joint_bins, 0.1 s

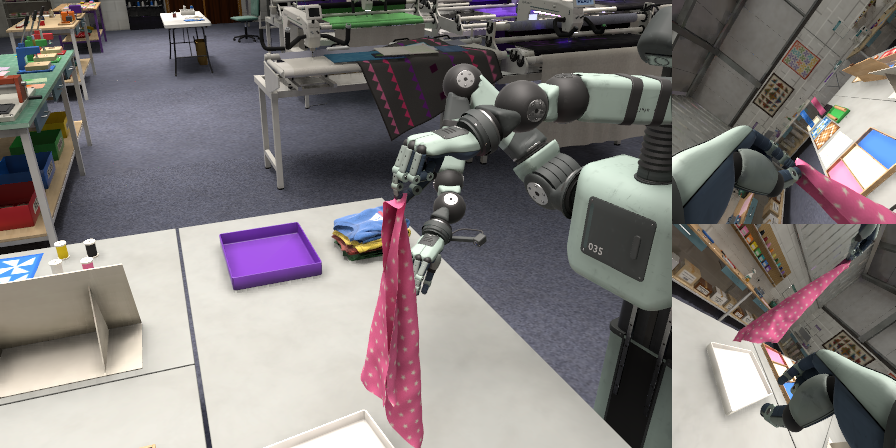R joints 157 40 -15 143 -32 24 -76, 437 -197 252, 37 21 -90, 79 44 43, 18, tips 13 18 104, 13 61 106, 5 36 62, -9 33 56. L joints 162 -10 22 73 17 -20 3, 633 16 585, 50 -5 -86, -86 9 -50, 0, tips 15 -33 103, 15 -44 104, 6 -38 53, -8 -36 47. Torso joints 779. Base. Camera 1045 619 893, -41 -80 -44, -88 47 -3

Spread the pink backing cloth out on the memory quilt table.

129 129 127 128 128 128 127 57 128 128 128 128 128 128 128 128 128 128 128 128 128 128 128 128 128 128 128 0 128 128 128 128 128 128 128 128 128 128 128 128 128 126 123 127
